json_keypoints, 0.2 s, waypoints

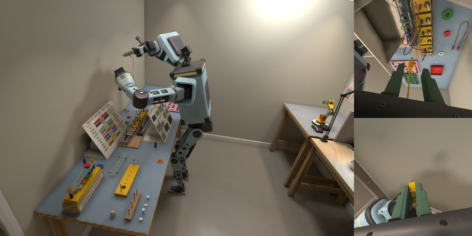R 487 202 657, 68 68 -26, 68 -72 -14, 11. L 451 199 370, -17 -50 -85, 94 -33 0, 32. Base. Camera -166 1584 995, 14 -86 -49, -98 -21 8
{"right": {"points": [405.5, 120.0, 688.4, 476.7, 213.2, 658.8, 497.6, 190.7, 654.5]}, "left": {"points": [472.0, 259.8, 471.9, 475.6, 190.7, 370.4, 426.6, 208.0, 370.2]}, "base": [0.0, 0.0, 0.000]}

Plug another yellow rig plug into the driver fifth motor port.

{"right": {"points": [405.7, 119.9, 688.3, 480.6, 209.1, 657.9, 494.1, 194.6, 655.2]}, "left": {"points": [469.6, 242.4, 456.1, 469.0, 172.0, 355.5, 421.1, 192.2, 355.0]}, "base": [-0.2, 0.1, 0.000]}
